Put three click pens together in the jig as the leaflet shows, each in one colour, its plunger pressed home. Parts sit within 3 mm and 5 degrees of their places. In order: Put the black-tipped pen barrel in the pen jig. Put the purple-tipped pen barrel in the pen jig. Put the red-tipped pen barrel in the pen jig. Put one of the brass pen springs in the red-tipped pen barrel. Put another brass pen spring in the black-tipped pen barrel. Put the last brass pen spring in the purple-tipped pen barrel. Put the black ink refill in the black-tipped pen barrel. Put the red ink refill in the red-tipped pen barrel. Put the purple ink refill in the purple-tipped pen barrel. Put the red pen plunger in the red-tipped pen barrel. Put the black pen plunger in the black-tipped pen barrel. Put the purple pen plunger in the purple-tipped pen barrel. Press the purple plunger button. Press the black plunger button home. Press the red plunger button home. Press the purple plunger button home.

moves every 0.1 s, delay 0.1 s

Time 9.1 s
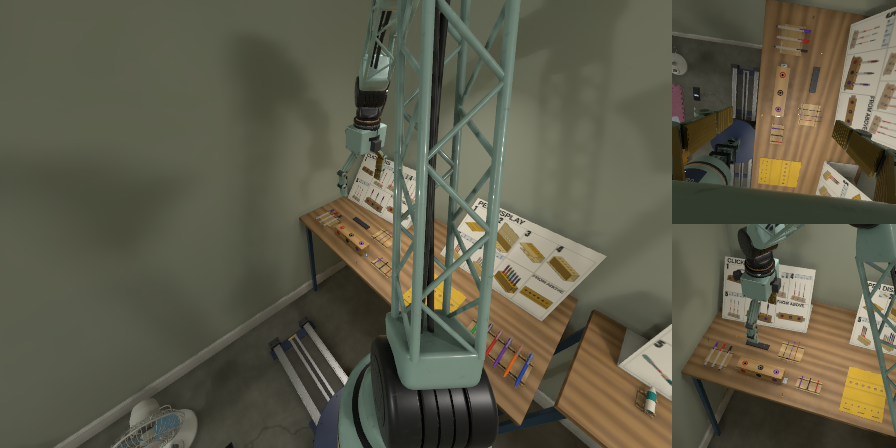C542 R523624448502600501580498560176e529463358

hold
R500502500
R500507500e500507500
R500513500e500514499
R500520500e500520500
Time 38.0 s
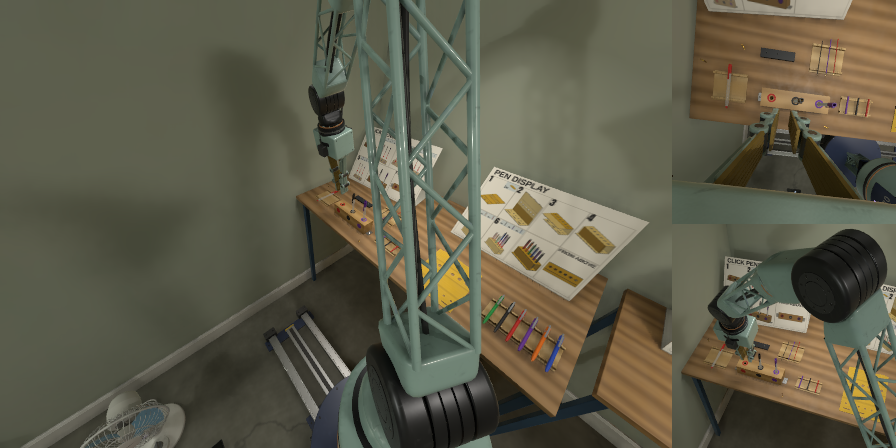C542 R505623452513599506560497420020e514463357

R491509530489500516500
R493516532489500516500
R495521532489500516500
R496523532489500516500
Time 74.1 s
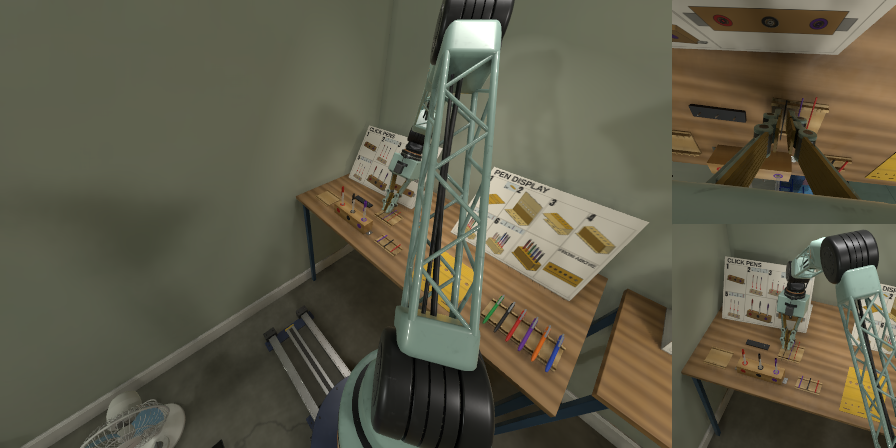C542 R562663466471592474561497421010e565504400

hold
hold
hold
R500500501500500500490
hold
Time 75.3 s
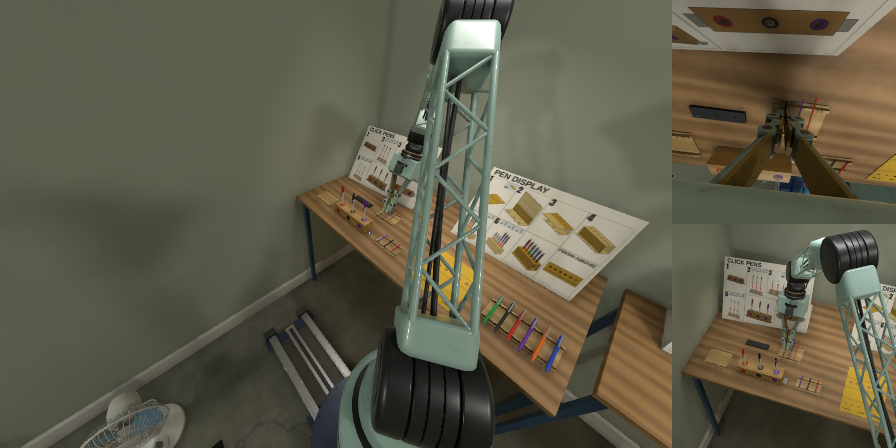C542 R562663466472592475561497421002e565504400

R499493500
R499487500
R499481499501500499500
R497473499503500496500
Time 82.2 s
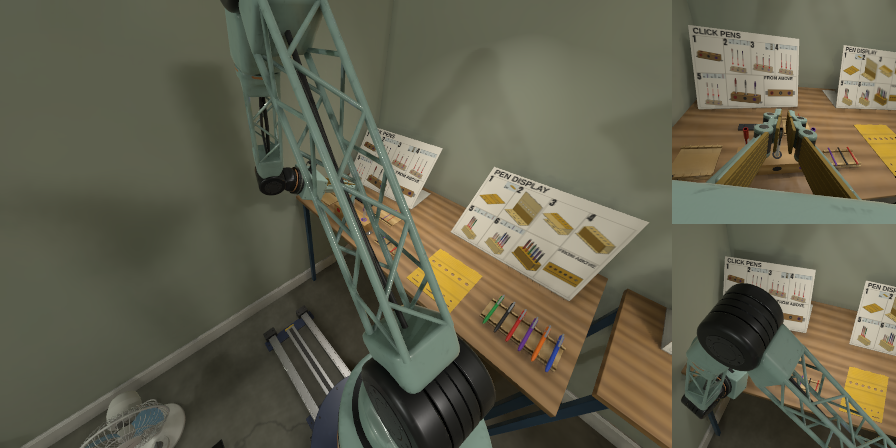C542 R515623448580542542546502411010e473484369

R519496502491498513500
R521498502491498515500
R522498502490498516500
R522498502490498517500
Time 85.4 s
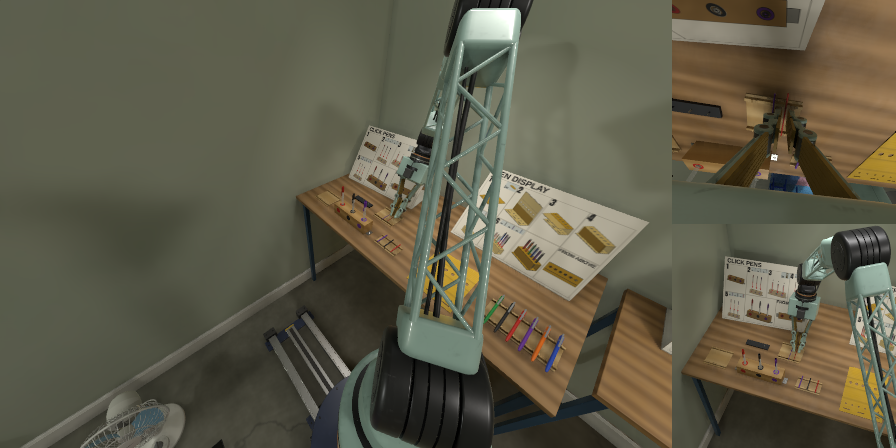C542 R570663456472592474563497423010e569500396

hold
hold
R500500500500500500490
hold
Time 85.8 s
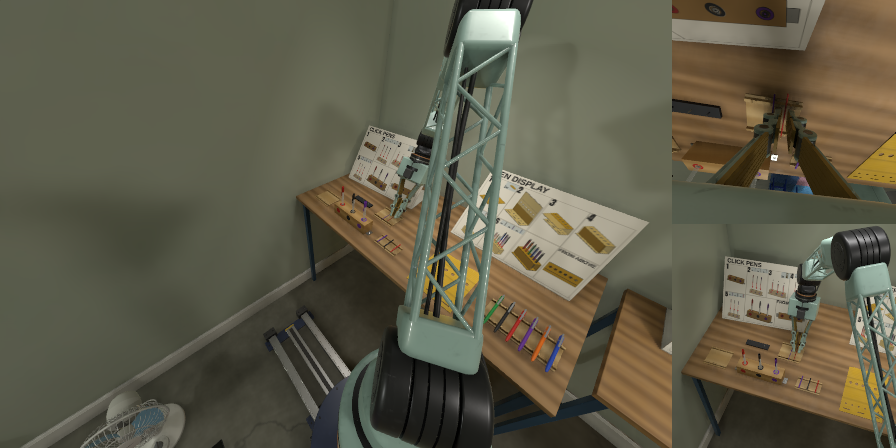C542 R570663456472592474563497423010e569500396

hold
hold
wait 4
R500497500
R500494500
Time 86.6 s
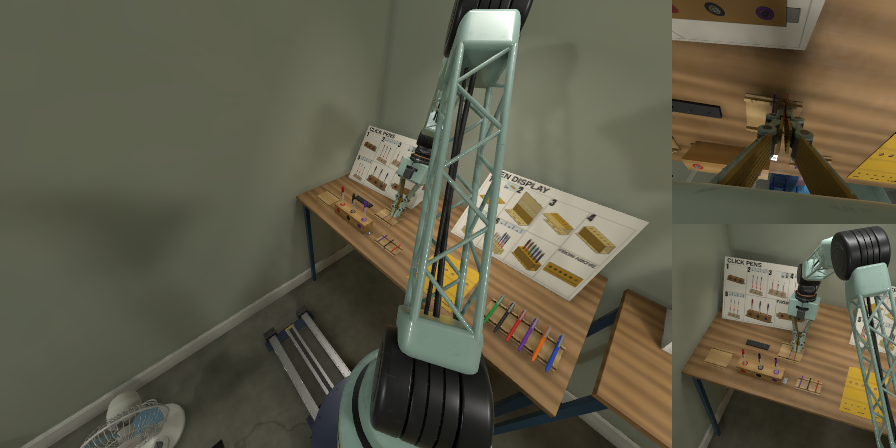C542 R570663456472592474563497423002e569500396

R500488501501500499500
R498482502
R494475503502500497500
R491471505504500495500
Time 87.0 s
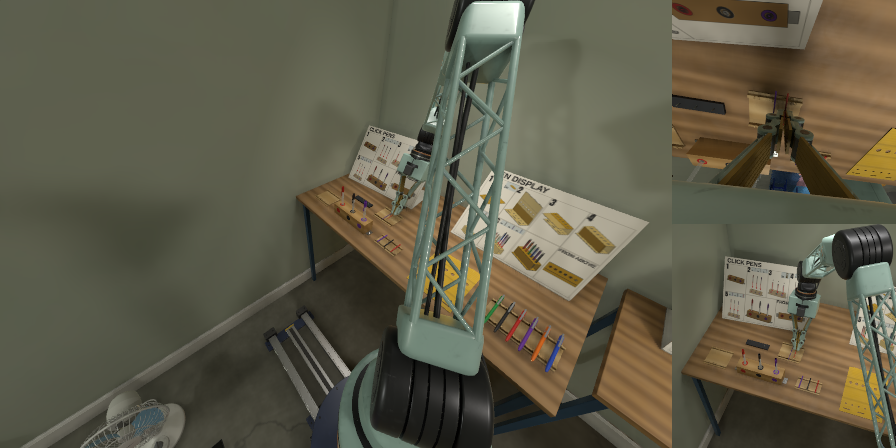C542 R570658456473593475563497422002e568497393

R486465508506501492500
R482463511507501490500
R479462512508501489500
R478465511509501489500
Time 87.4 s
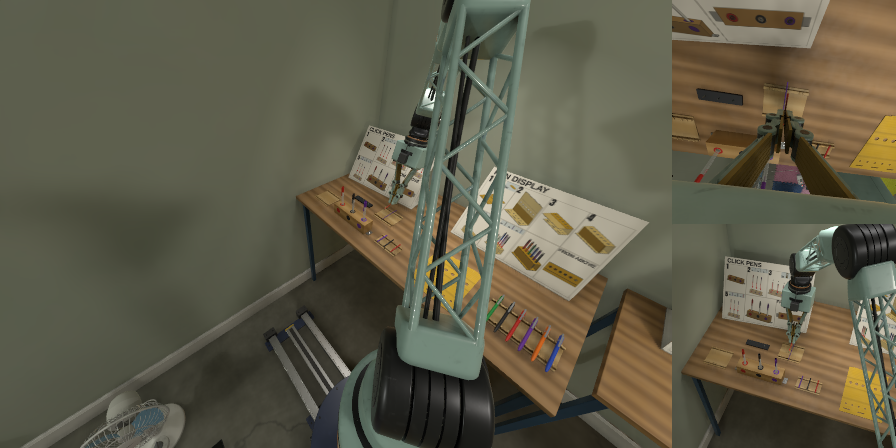C542 R564644460482597483562497421002e558485384

R477469508510501488500
R476475505511500487500
R476480502511500486500
R475484500511500486500
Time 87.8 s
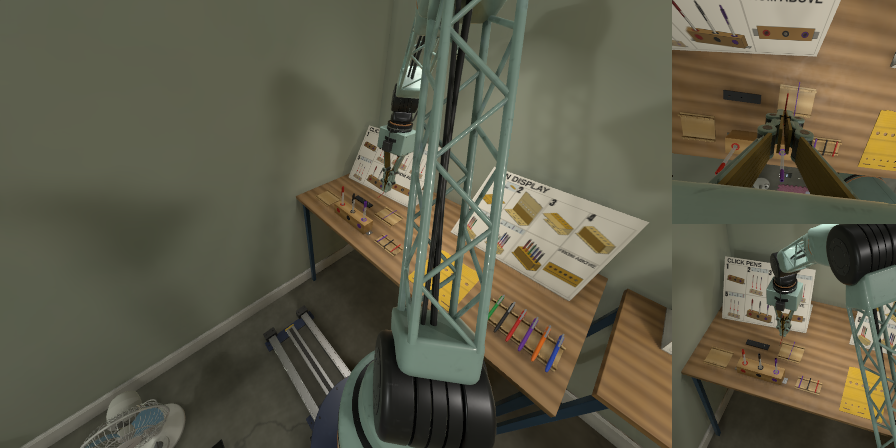C542 R555630463499600497560498420002e544472371

R474487499511500486500
R474487499511500486500
R474488499511500486500
R474488499511500486500
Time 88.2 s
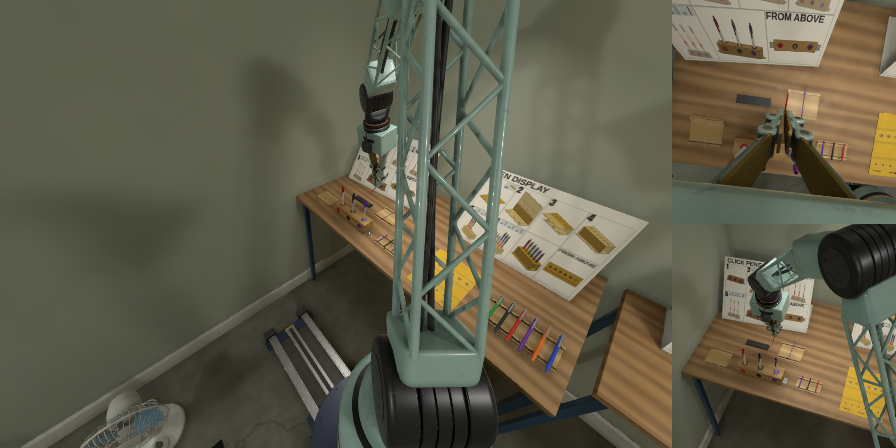C542 R544624463519597513560499420002e530464360

R474488499511500486500
R474487499511500486500
R473488500511500486500
R474487499511500486500
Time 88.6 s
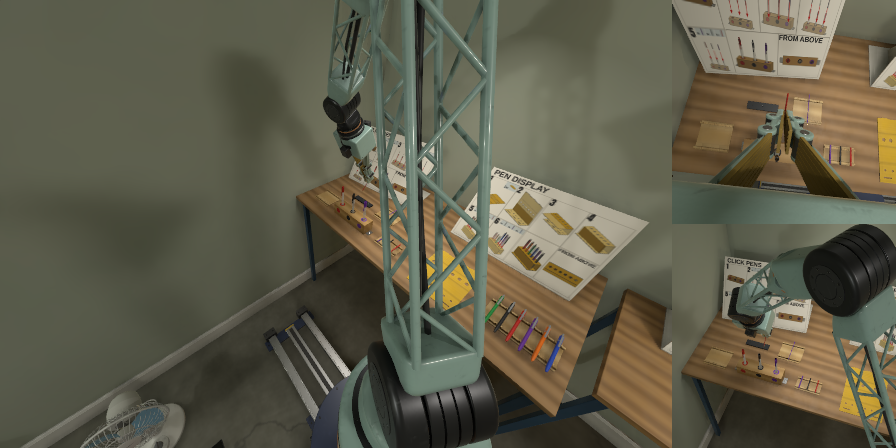C542 R532618462538588528560500420002e517461354

R474487499511500486500
R474487499511501486500
R474488500511501485500
R476489499511501485500
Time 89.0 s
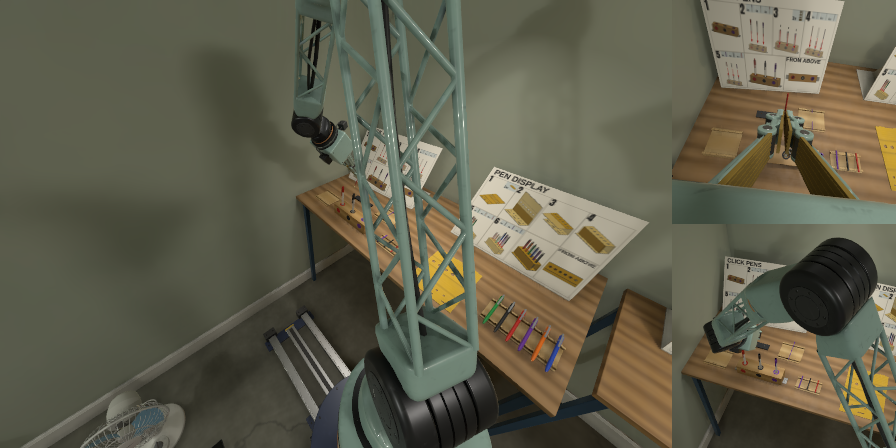C542 R520612461553574541560501420002e504462352

R478493499511500486500
R480498500510500488500
R483505501508501489500
R486509500507501489500
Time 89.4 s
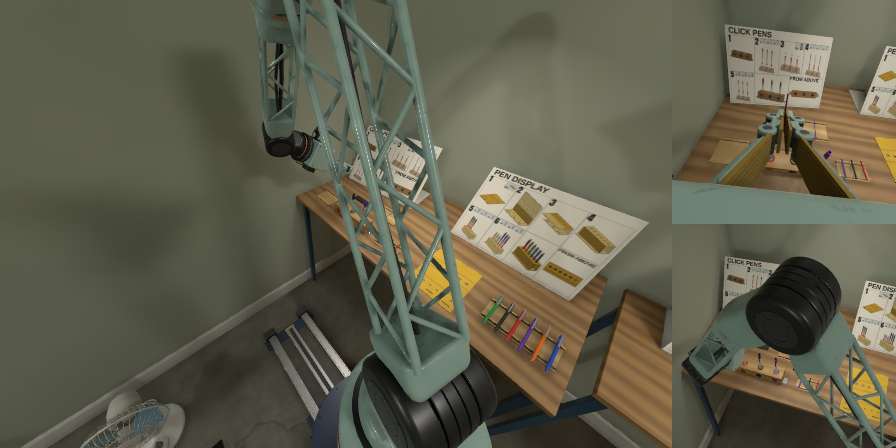C542 R510609460565556551561502421002e489468355

R489511500507501490500
R491510499506500492500
R494507500504500494500
R497505500503500496500
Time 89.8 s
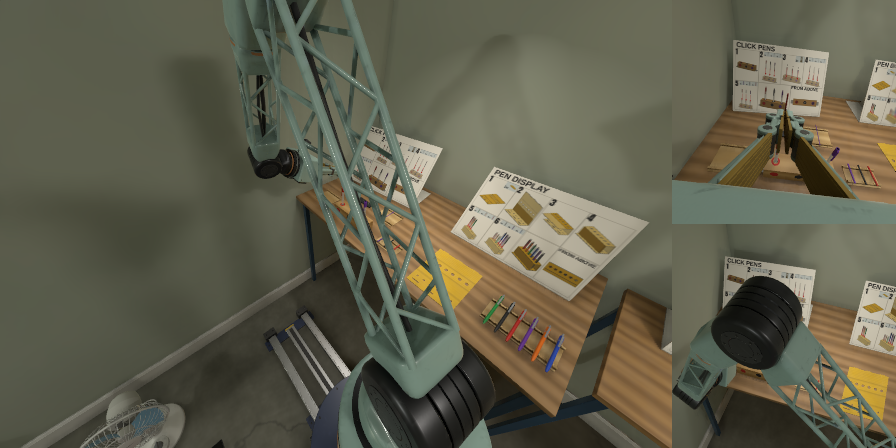C542 R504612460572542556561502420002e477477362

R499503500
hold
hold
hold
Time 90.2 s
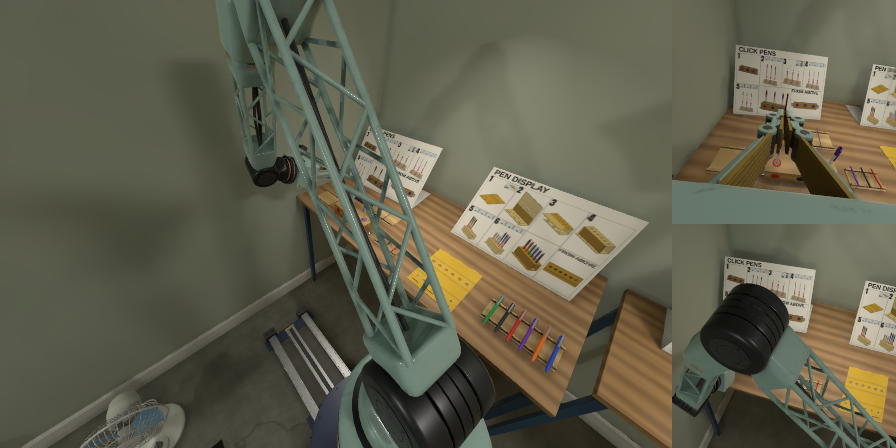C542 R503614460573538557561502421002e473480364

hold
R500502499
R500505499
R500509499
R500511500
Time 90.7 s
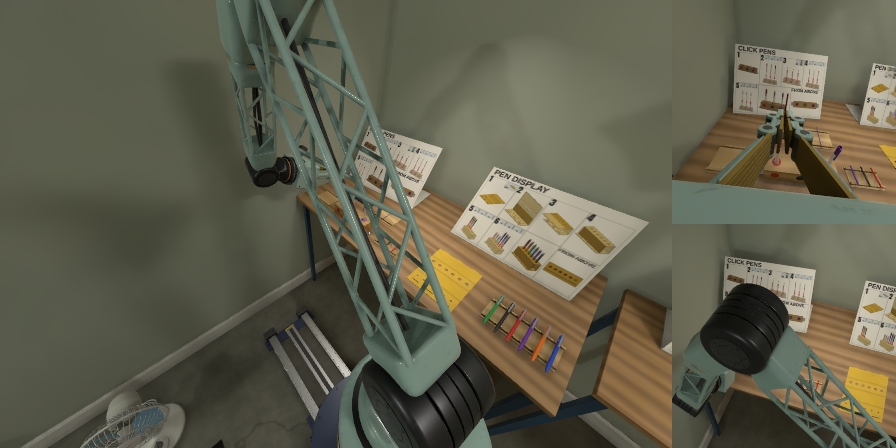C542 R503614460573538557561502421002e473480365

R500513500
R500513500
R500514500
R499513500
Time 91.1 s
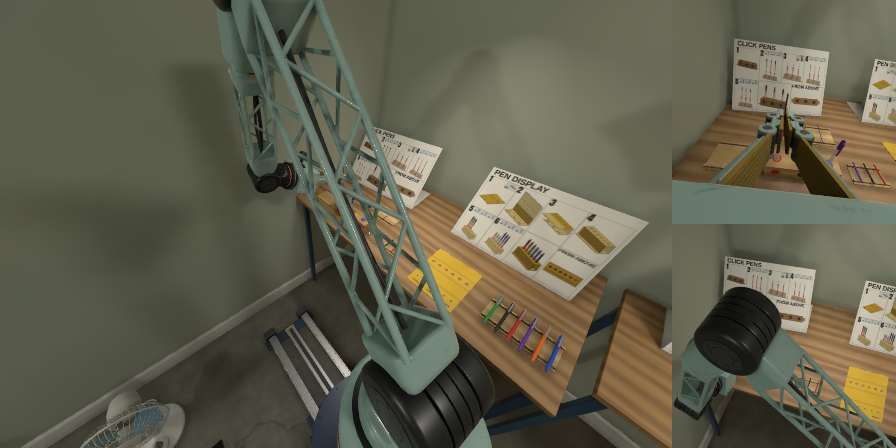C542 R503620460573538557561502420002e471484368

R499512500
R500509499
R501506500499500501500
R500503500
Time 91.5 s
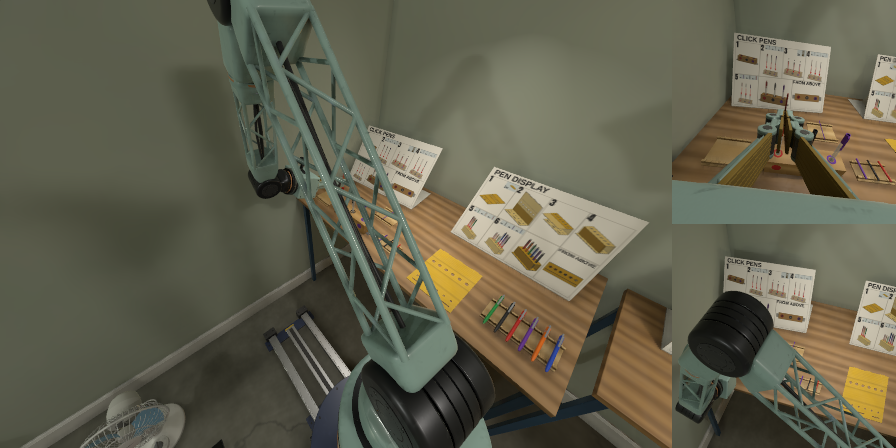C542 R502625460573538557561502420002e469487371

hold
hold
hold
hold
R501501501
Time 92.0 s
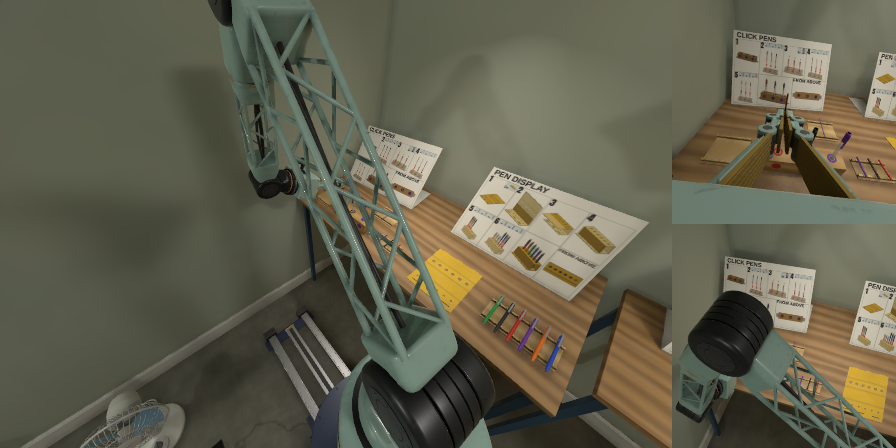C542 R502625460573539556561502420002e469487371

hold
R500500501500500499514
R499500500500500499504
hold
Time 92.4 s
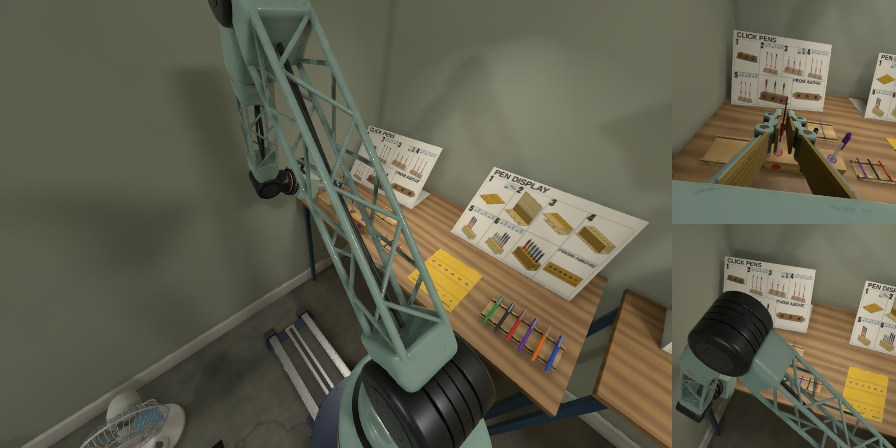C542 R503626460573538556561502420017e469488371

hold
hold
hold
hold
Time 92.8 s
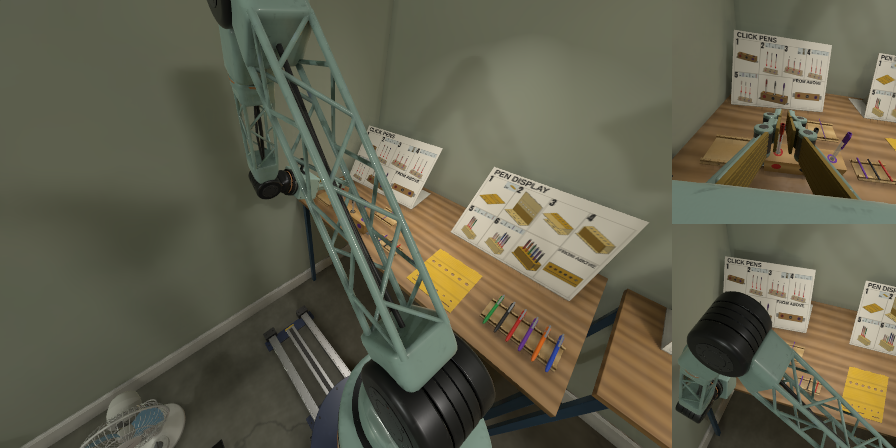C542 R502626460573538556561502420010e469488371

hold
hold
R501498500
R501496500500500501500
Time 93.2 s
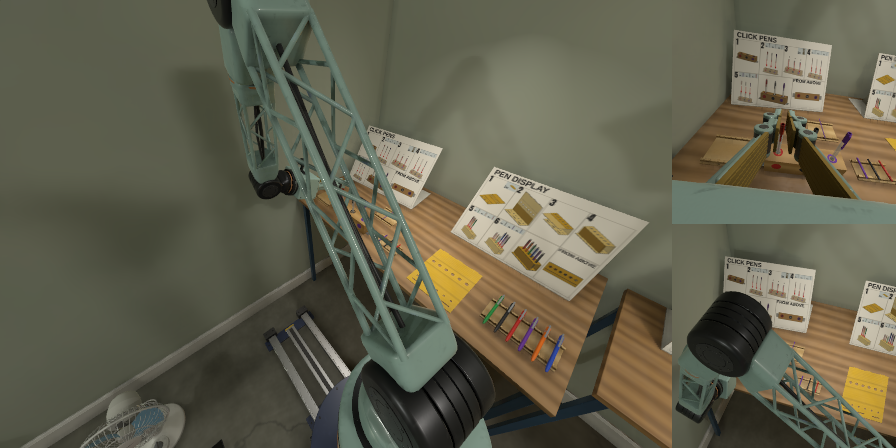C542 R503626460573538556561502420010e469488371

R503493500499500502500
R505492499498500503500
R511493499495501506500
R517494499493501510500
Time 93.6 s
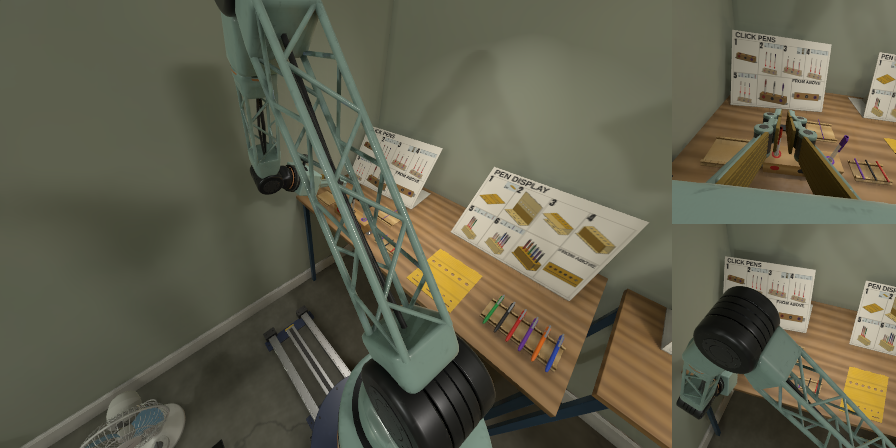C542 R504623460572542555560502420010e472485369

R523496500491501513500
R524497499489501515500
R525498499488501515500
R525497498488500516500
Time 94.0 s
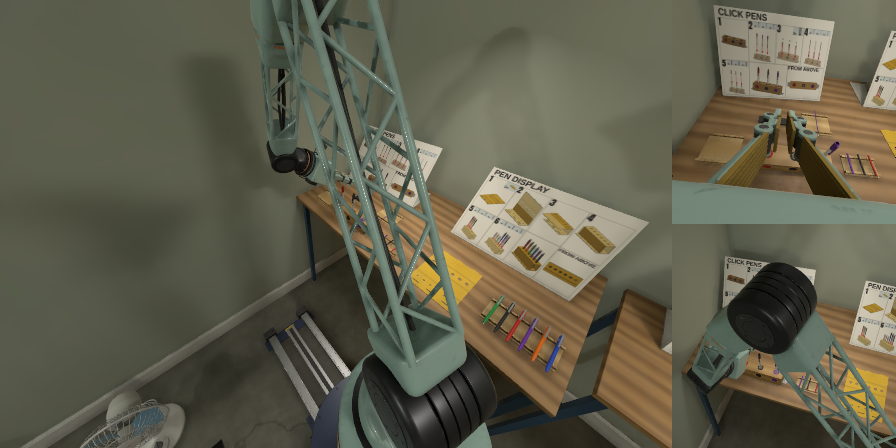C542 R514622460564560547558502419010e487474363

R525497498488500516500
R525497498489501515500
R524498499489501515500
R525497500488501515500
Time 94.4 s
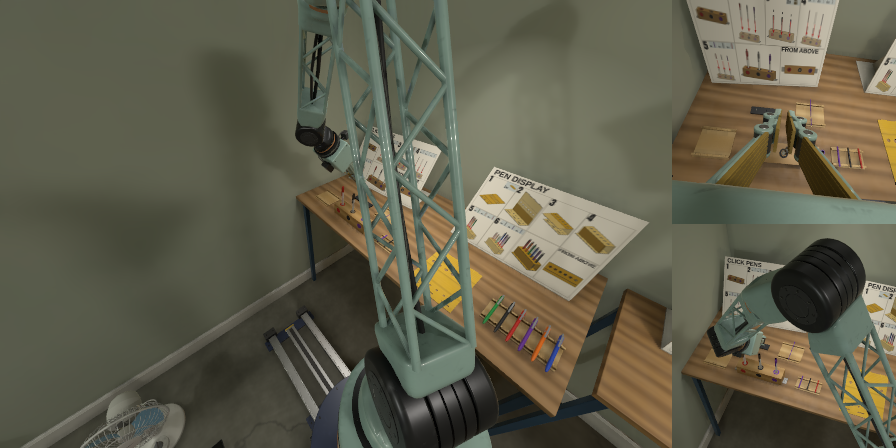C542 R525621459550579535557500418010e505465357

R525497499488501516500
R524498499489501515500
R524500499489501514500
R524503499489501514500
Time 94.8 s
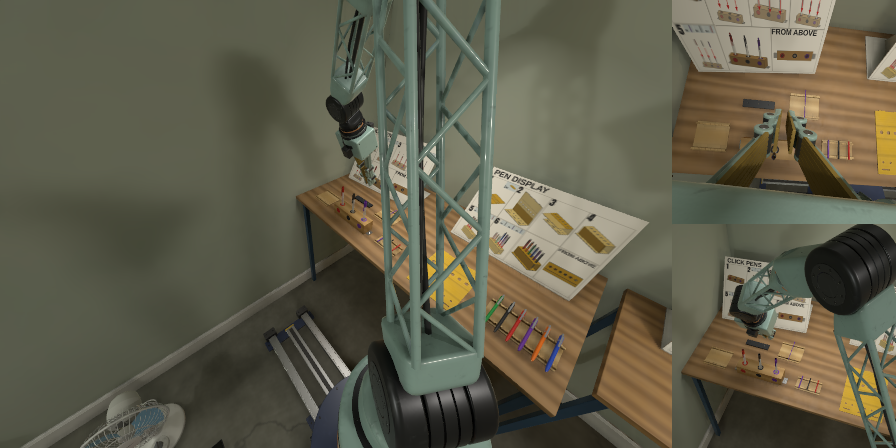C542 R536620460532592521556499417010e520461355

R524508499489500515500
R524515498489499515500
R523524500489499514500
R523530501489499514500
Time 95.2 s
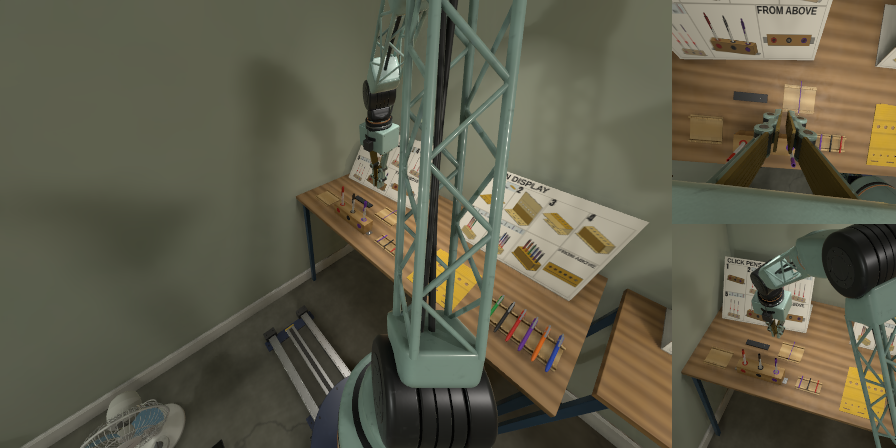C542 R546624460512599506557498418010e533464360

R524534501489498515500
R525534500489498515500
R524534500489498515500
R523533500489499514500
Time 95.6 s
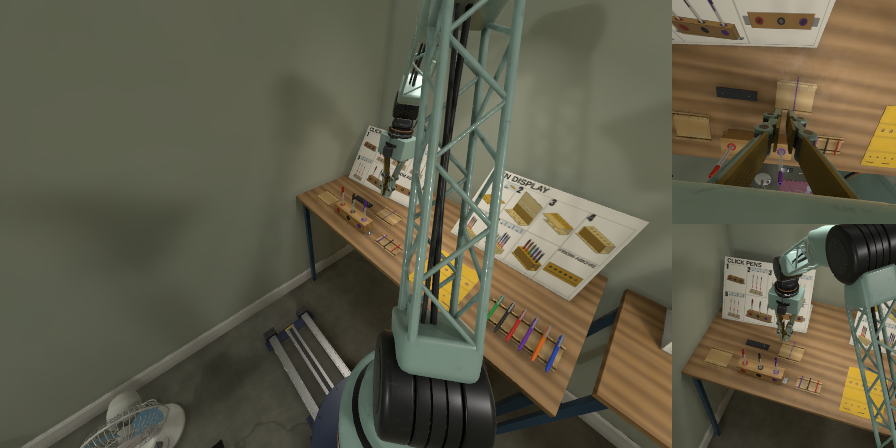C542 R557638460491599490559497420010e547476375

R521532500490499513500
R518529500492499511500
R513525500495499507500
R508522499497500504500
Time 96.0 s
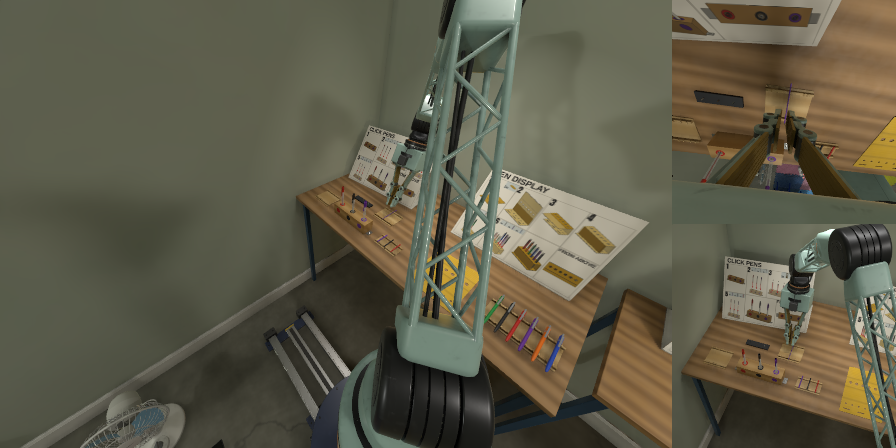C542 R565652461474594476561497421010e562492391

R503519499
R501517500500500500500
R500513500
R500511500
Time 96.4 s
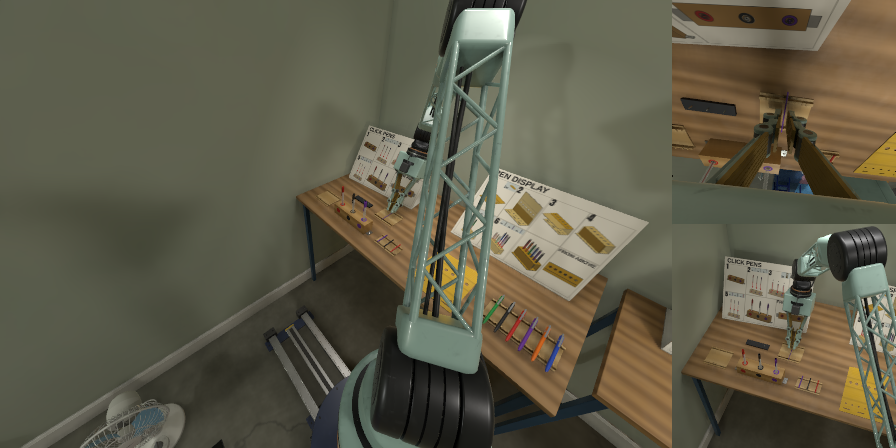C542 R567660461472592474562497421010e567500396

R500508500
R500506500
R500503500
hold
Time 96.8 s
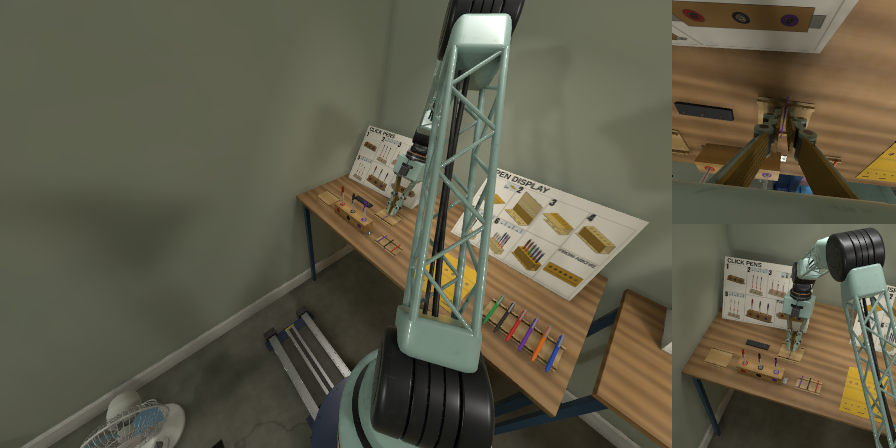C542 R567663461472592474562497421010e567501398

hold
R500500500500500500490
hold
hold
hold
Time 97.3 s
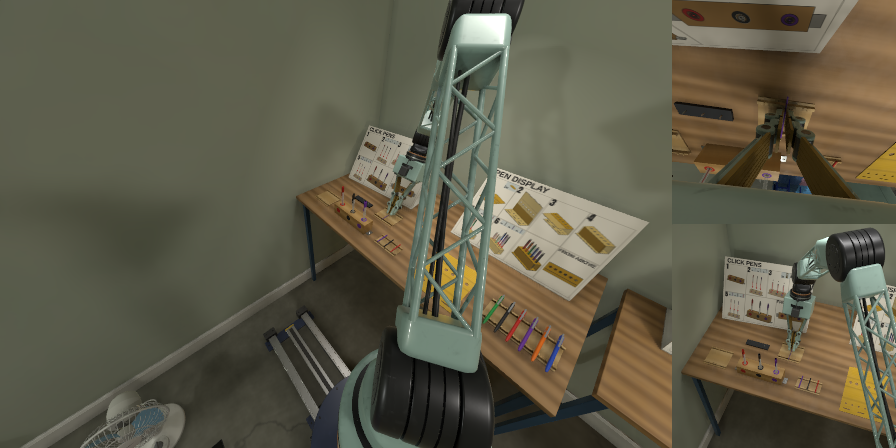C542 R567663461472592474562497421002e567501398

hold
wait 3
R500498500
R500494500
R500488500
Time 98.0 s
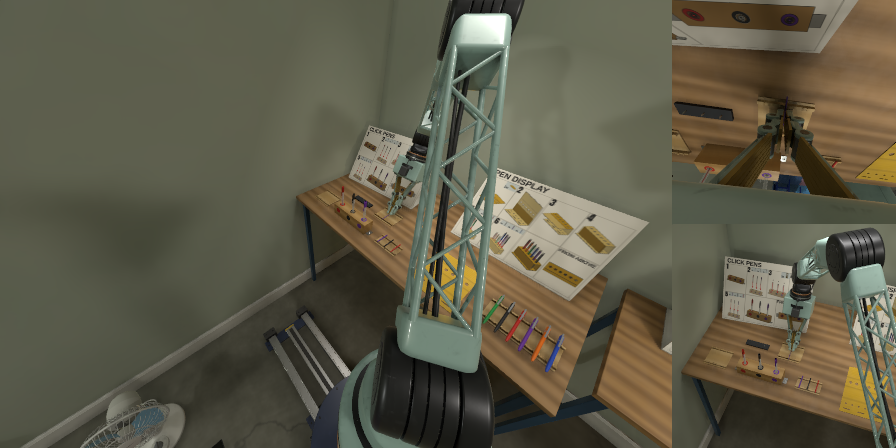C542 R567663461472592474562497421002e567501398

R499482500501500499500
R497475499503500497500
R495468498504500494500
R493462498506500491500
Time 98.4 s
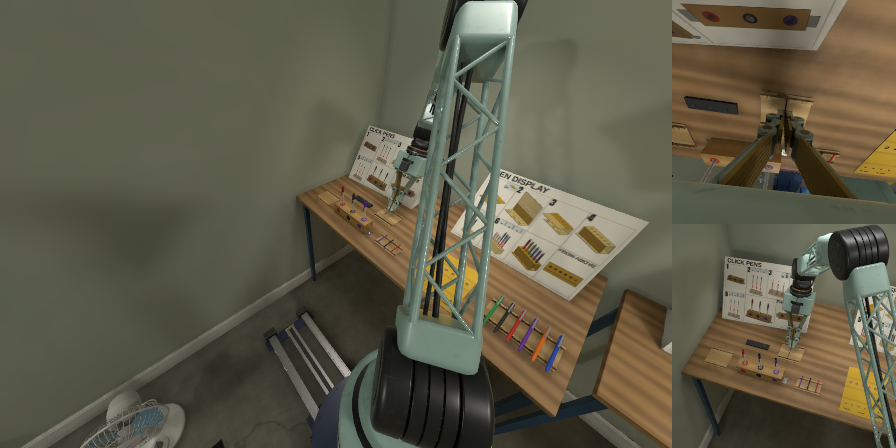C542 R566655460474593476561497421002e565496393

R492458498508500489500
R491459497509500488500
R489463496509501487500
R487471494508502486500
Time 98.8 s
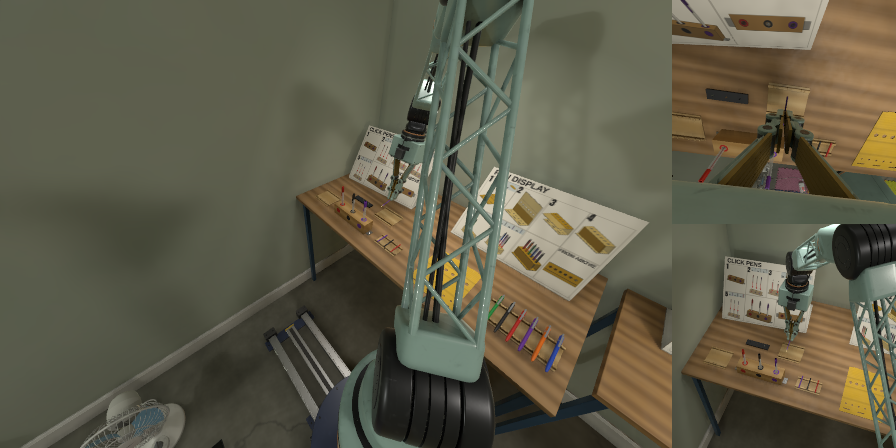C542 R563638459487598488561498420002e555479378

R486477492508503485500
R484482491508503485500
R483485490508504485500
R483487489508504485500
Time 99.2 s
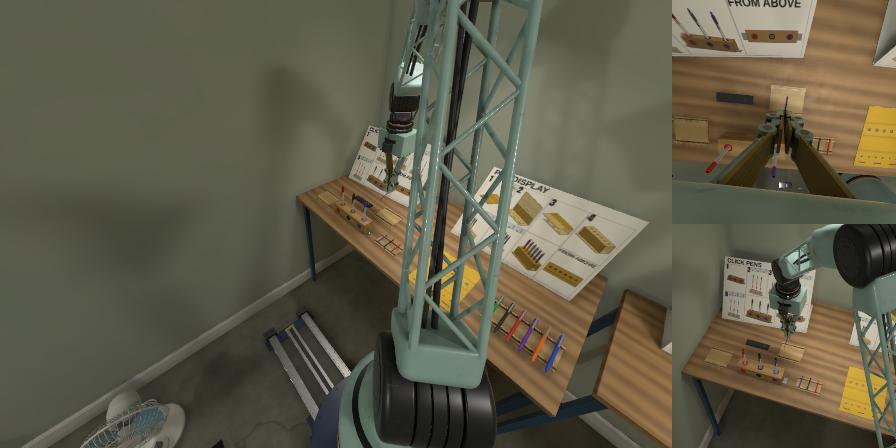C542 R557627456507600501557497418002e542466363

R483487489508504485500
R483487489508504485500
R482488489507505485500
R483488489507505485500
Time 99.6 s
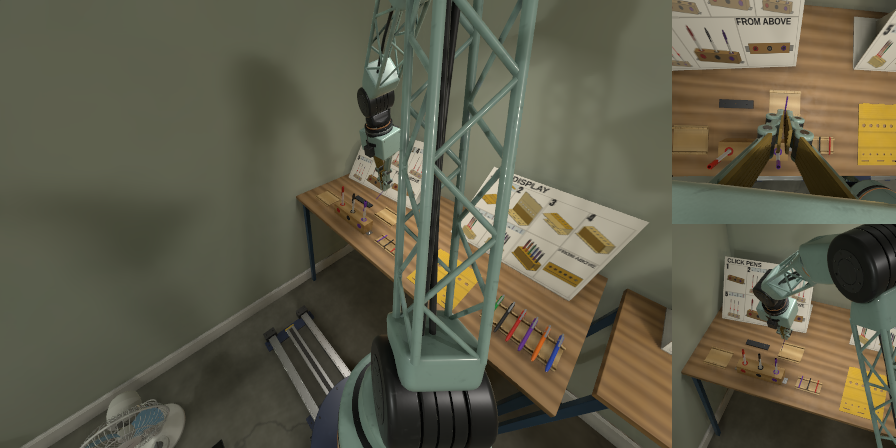C542 R550621451528595512551496414002e529460353

R483487489508505484500
R483487489508505484500
R483487489508505485500
R484488490508505485500
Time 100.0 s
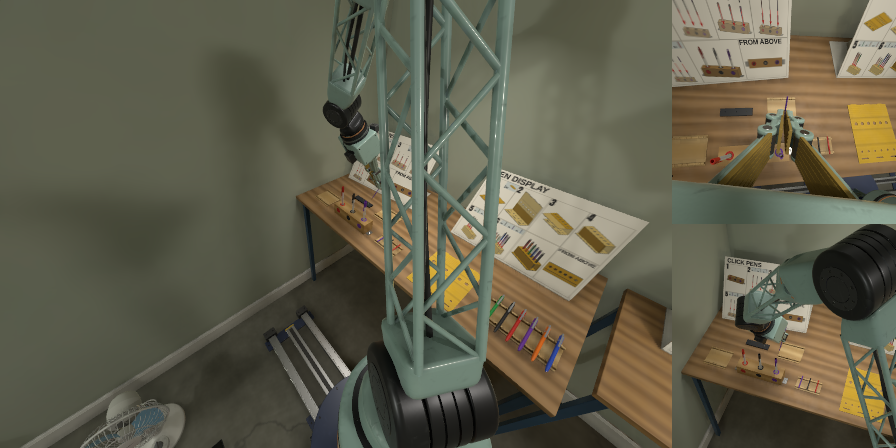C542 R542615446548585521544497410002e517458348

R484488489507505485500
R483488490507505484500
R485489490507505484500
R485493490507505485500
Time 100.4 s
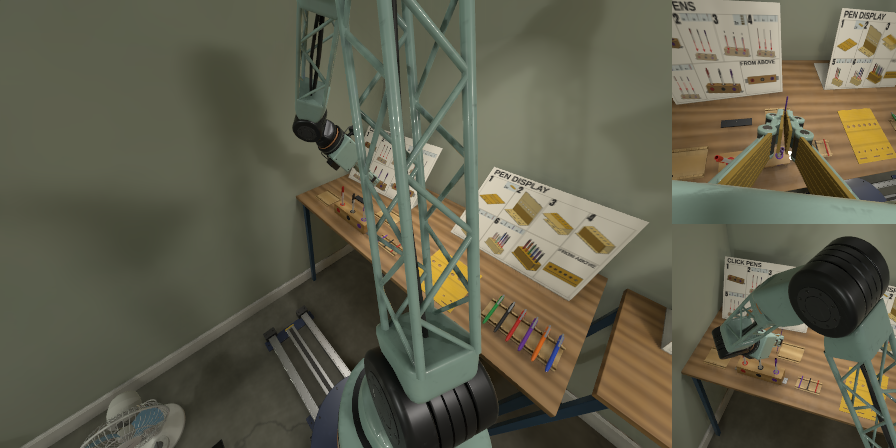C542 R534609441566571527538499408002e505460348

R486497491507505485500
R488504492505506486500
R490509493504506486500
R492511493503505488500
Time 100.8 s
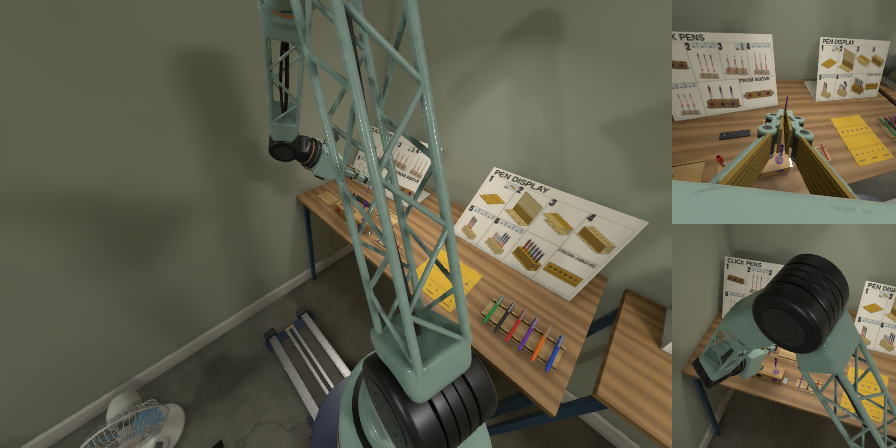C542 R528608438580553529533502405002e491466354

R492510494503504490500
R495508496502504493500
R497506498501503495500
hold
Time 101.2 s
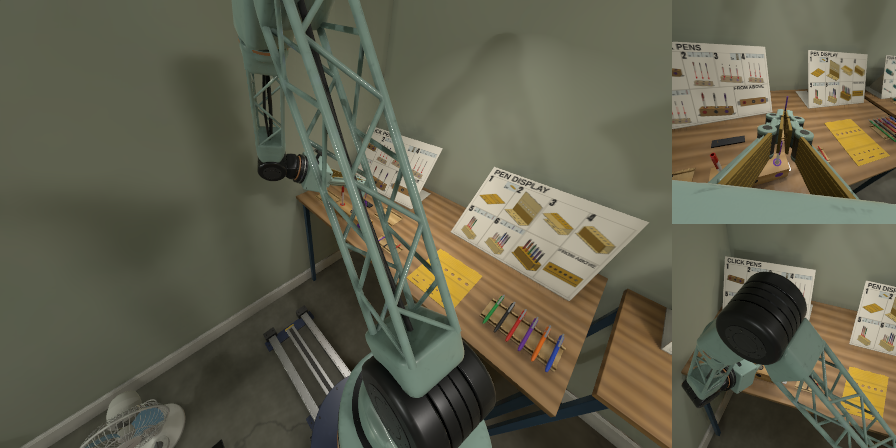C542 R524611435588540526527503404002e480476363

hold
hold
R501501499
R501503499
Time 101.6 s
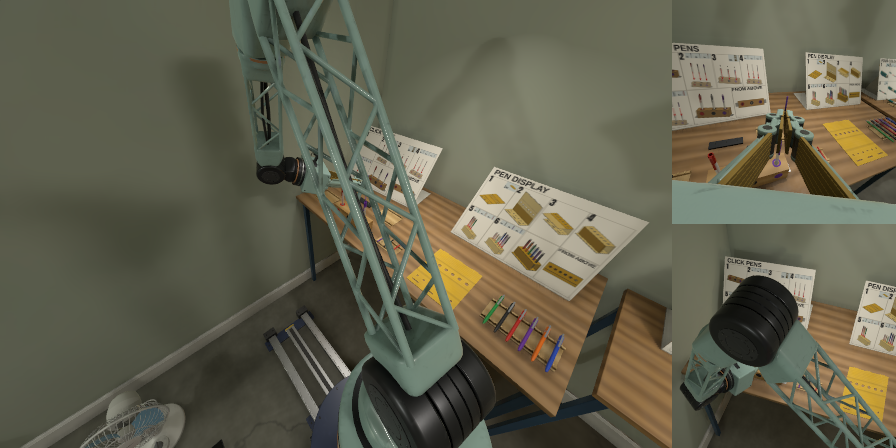C542 R524612435589538525526502404002e478478364

R501506500
R500509500
R500512500
R500514500
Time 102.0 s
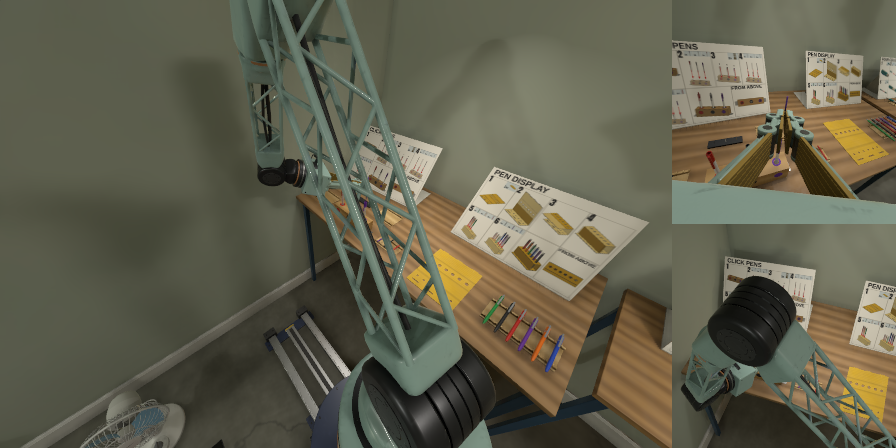C542 R524614435589538525526502403002e477479366

R500516500
R500515499
R500514499
R500513500
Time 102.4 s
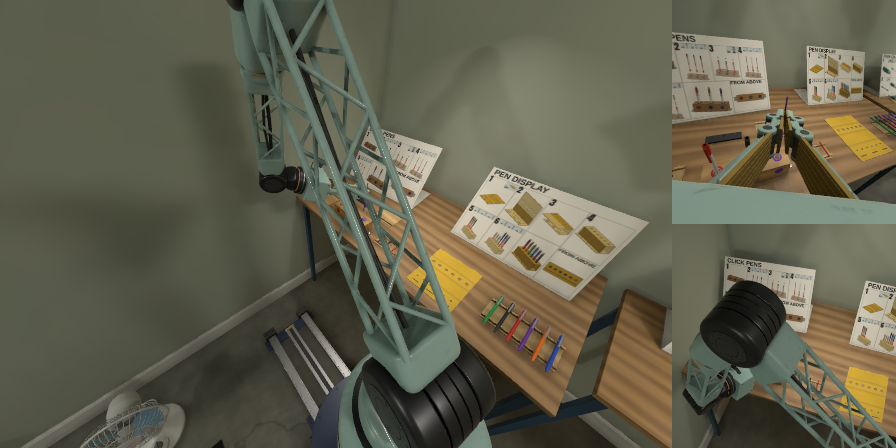C542 R524621435589538525526502403002e475484370

R500510500
R500506500
R500503500
hold
